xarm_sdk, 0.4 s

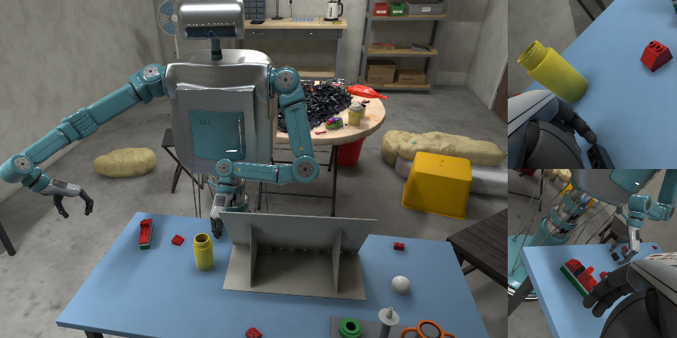R 461 -398 164, 0 0 -100, -46 89 0, 47, tips 15 16 124, 24 78 125, 7 78 125. L 317 31 17, 1 0 -100, -100 0 -1, 30, tips 15 -15 124, 15 -78 125, 6 -44 74. Base. Camera 1250 351 859, -84 -17 -52, -18 98 -3
right.set_servo_cartesian([460.7, -398.2, 164.1, 180.0, 0.2, -152.5])
right.set_gripper_position(420)
right.move_thumb(15.2, 15.5, 124.1)
right.move_index(23.9, 77.9, 125.1)
right.move_middle(6.9, 77.9, 125.4)
left.set_servo_cartesian([316.6, 31.2, 17.4, -179.5, 0.1, -90.2])
left.set_gripper_position(270)
left.move_thumb(14.7, -15.5, 124.4)
left.move_index(15.4, -78.0, 125.1)
left.move_middle(6.4, -43.9, 73.9)
base.move(0.0, 0.0, 0.0)

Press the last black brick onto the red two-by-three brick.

right.set_servo_cartesian([460.8, -397.9, 164.1, 180.0, 0.2, -152.5])
right.set_gripper_position(418)
right.move_thumb(15.1, 15.6, 124.1)
right.move_middle(6.9, 77.8, 125.4)
left.set_servo_cartesian([316.5, 31.4, 17.8, -179.5, 0.1, -90.1])
left.set_gripper_position(109)
left.move_thumb(15.1, -28.7, 124.4)
left.move_index(15.4, -65.4, 125.1)
left.move_middle(6.4, -43.9, 74.0)
base.move(0.0, -0.2, 0.0)
